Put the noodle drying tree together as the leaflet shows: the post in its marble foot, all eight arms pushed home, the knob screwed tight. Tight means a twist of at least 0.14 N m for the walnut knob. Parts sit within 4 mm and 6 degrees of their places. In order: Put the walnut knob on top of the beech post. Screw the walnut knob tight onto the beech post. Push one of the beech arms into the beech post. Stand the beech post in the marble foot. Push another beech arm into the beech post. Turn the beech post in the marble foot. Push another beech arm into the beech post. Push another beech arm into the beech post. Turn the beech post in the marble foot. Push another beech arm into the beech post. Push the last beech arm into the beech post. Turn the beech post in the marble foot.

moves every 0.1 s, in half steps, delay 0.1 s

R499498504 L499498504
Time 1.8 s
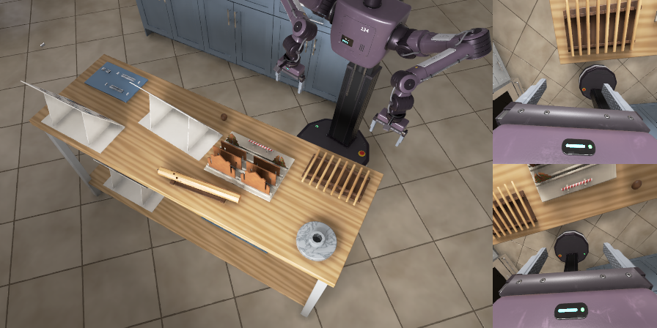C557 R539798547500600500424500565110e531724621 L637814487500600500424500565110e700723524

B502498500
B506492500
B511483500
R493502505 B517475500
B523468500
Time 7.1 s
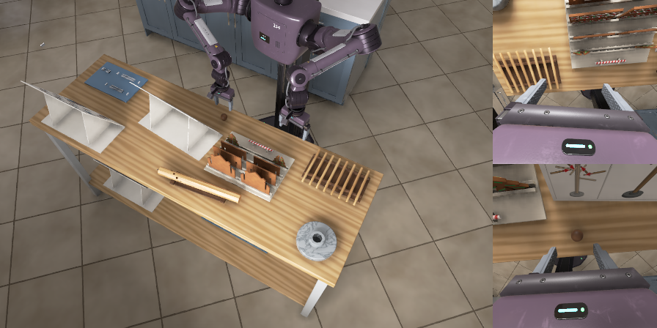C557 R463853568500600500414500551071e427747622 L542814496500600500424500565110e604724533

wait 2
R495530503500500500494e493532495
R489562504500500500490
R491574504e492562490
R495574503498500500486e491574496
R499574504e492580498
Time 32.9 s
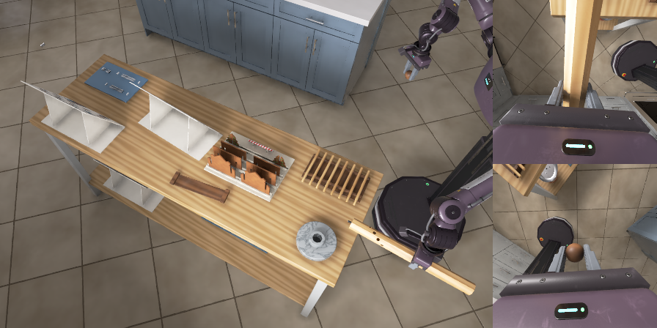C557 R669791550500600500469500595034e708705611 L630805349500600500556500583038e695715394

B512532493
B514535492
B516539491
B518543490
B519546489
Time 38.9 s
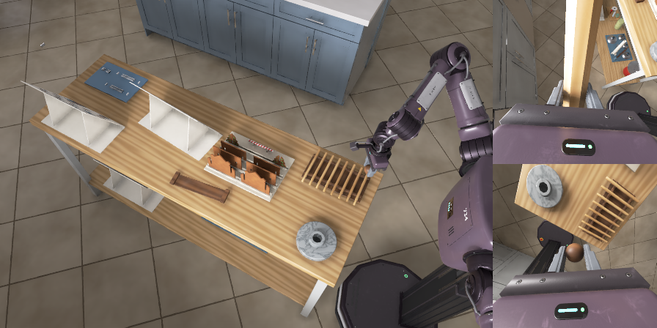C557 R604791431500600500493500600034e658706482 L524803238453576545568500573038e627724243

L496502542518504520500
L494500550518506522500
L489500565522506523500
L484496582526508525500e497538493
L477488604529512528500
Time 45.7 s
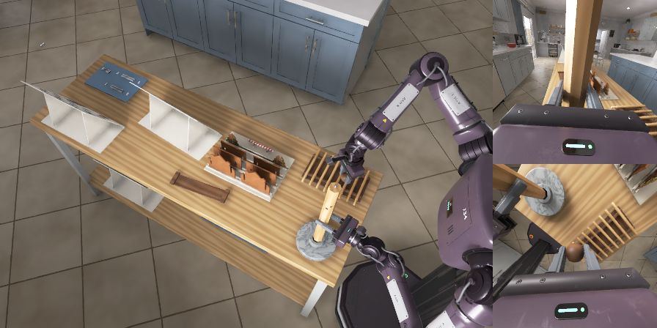C557 R583812435501600500463500593034e638712475 L560819400420502560560501580038e622807284

R441564509500474502500e446556483
R444568507500474502500
R448570504502476502500
R451572498502478502500e450552466
R453574491500480502500e454568466
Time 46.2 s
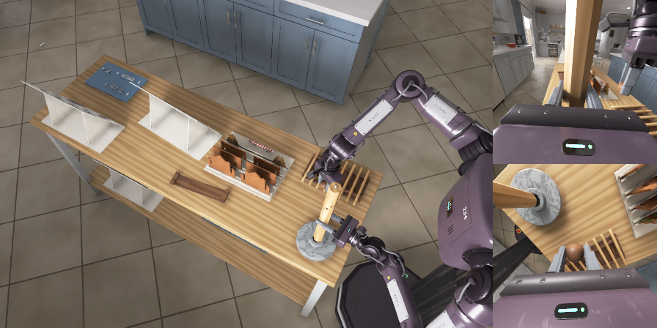C557 R567832437500600501442500582034e625726469 L560819400420502560560501580038e622806284

R456576485500482502500
R460570486500484500500
R460560488500486502500e466556455
R469548490500488502500 Le493496503
R481534494500492502500e483540474
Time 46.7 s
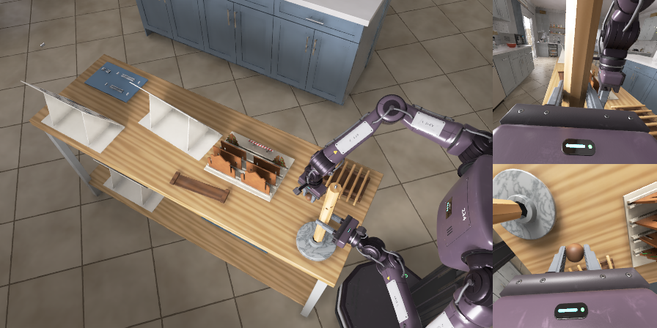C557 R556851434501600500431500572034e615741458 L560819399420502560560501580038e621807284

R491514496502496502500 Le497492504
hold
hold
R502496500
L502500498
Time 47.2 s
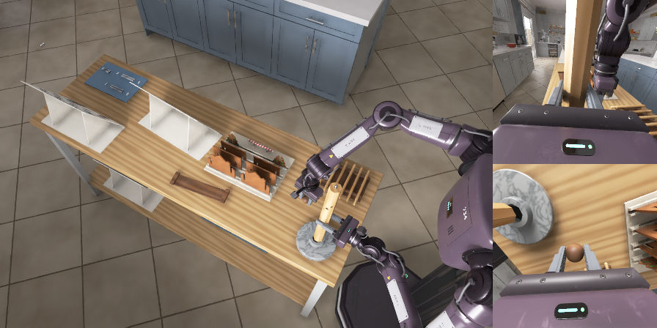C557 R554853433500600501429499571034e614744457 L561819400420502560560501580038e621806284

L502506498502498502500
L502510500504498503500
L502512500502498500500
L502512500502498500500
hold
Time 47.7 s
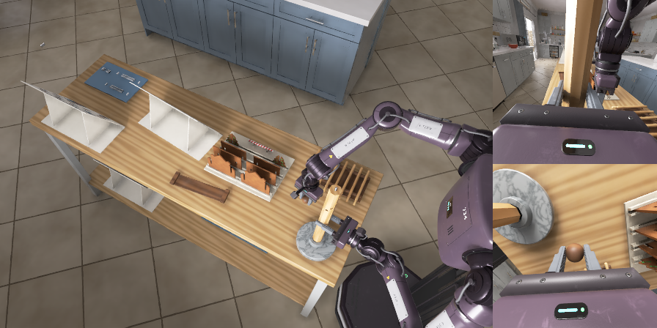C557 R554853433500600501429499571034e614744457 L560822400419500559559500581038e623808286

L502500498
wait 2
L502498498
L505500497
L505502497
L504504499
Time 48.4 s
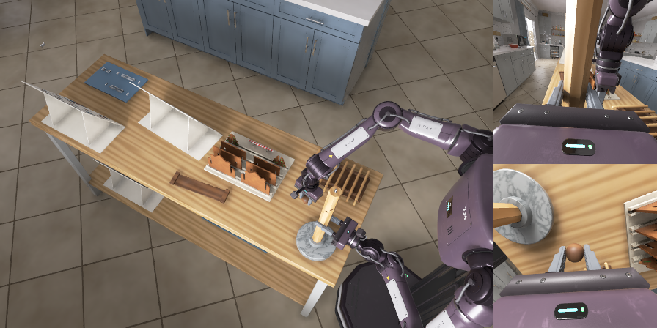C557 R554853433500600501429499571034e614744457 L560823399419500559559500581038e623808286

L504504499
L504502499
L502502498
hold
hold
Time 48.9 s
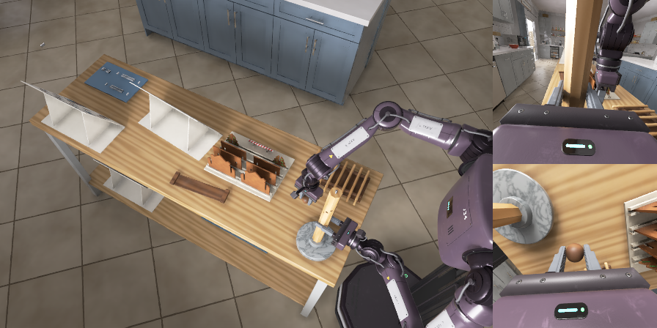C557 R554853434500600501429499571034e614744457 L561824399419499559559500581038e623808286

hold
L502500500
L502504500498500500500
L500504500
L500504500
L500504500498500500500
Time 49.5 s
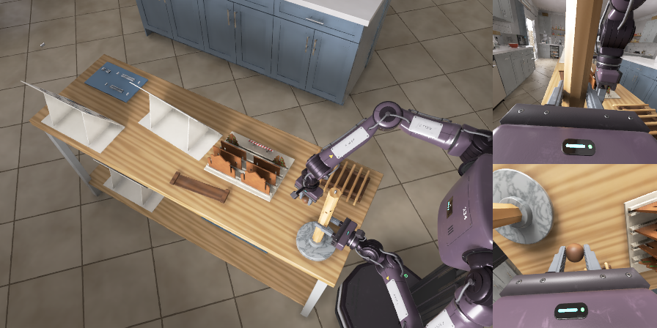C557 R554853433500600501429499571034e614744457 L560825400419500559559500581038e623808286

L500504500
L502502500
hold
hold
hold
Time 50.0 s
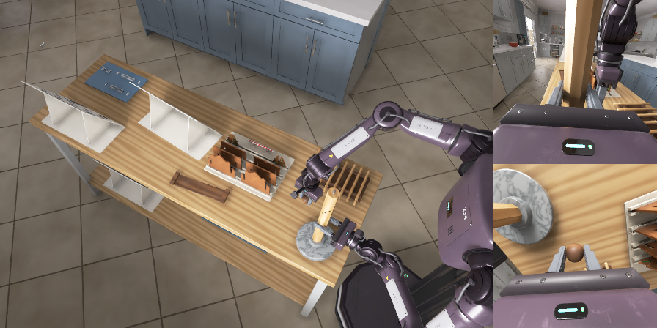C557 R554853433500600501429499571034e614744457 L560827400419501559559500581038e623808287

L501504496
L501510496
L503516496
L502512498
L502506498
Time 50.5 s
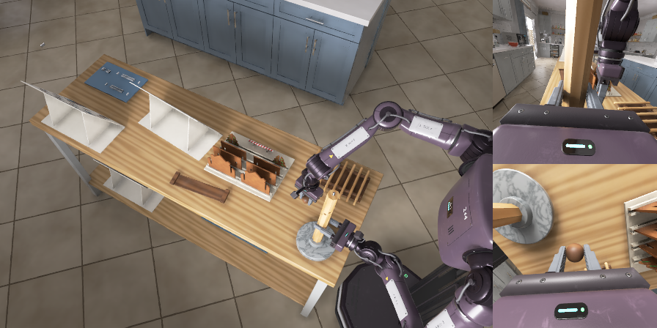C557 R554853433500600501429499571034e614744457 L560829400419501559559500581038e624809287

hold
hold
L500504498
L498504498
L500508498
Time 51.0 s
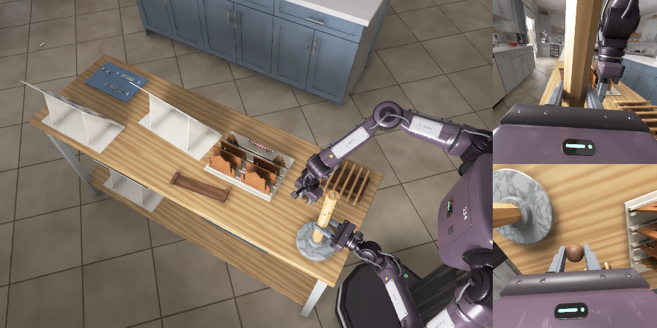C557 R554853433500600501429499571034e614744457 L560830400419501559559500581038e624809288

L500510498
hold
hold
L500500498
hold
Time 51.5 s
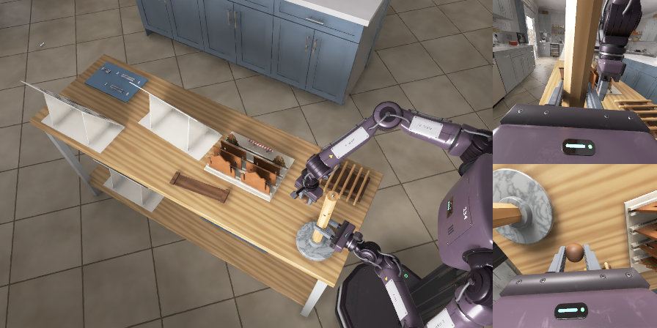C557 R554853433500600501429499571034e614744457 L560831400419501559559500581038e625809288

hold
hold
L500504498
hold
L501506496
hold
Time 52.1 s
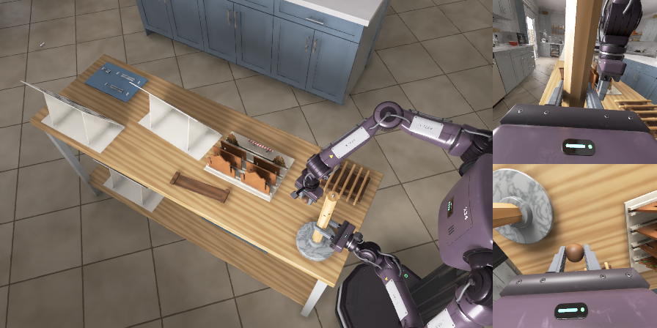C557 R555853433500600501429499571034e614744457 L560832399419501559559500581038e625809288

hold
L500508498
L500510498
L500512498
L500514498
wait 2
L503518496
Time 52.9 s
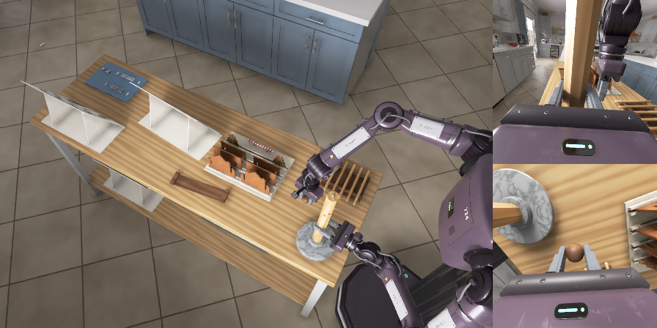C557 R555853433500600501429499571034e614744457 L560831400419500559559500581038e625809288

L503520496
L500522498
L501524496
L501526496
hold
